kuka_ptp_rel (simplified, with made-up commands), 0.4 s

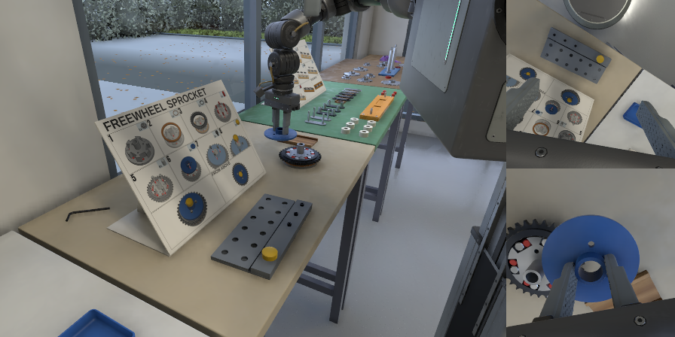R joints 94 65 -121 112 -64 -8 81, 410 -454 971, 1 -1 -100, 80 -60 1, 32. L joints 138 6 -87 120 -69 45 -146, 317 16 1345, 0 0 -100, 0 100 0, 110. Torso joints 878. Base. Camera 296 588 1358, 17 -87 -45, -98 -19 0

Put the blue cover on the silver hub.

R: PTP_REL {A1 -1.03, A2 1.57, A3 -1.63, A4 12.33, A5 -0.23, A6 -6.53, A7 7.14}
R: GRIP(0.0)
L: PTP_REL {A1 0.00, A2 -0.06, A3 -0.12, A4 -0.22, A5 -0.06, A6 0.04, A7 -0.24}
